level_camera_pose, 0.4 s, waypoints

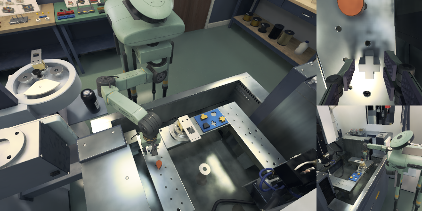R -17 783 310, 0 100 0, -96 0 -28, 43. Base. Camera 814, 2 80 59, 100 -3 0
R496696327500600500404500472043 B500500500

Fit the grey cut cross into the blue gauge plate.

R496696328500600500404500472020
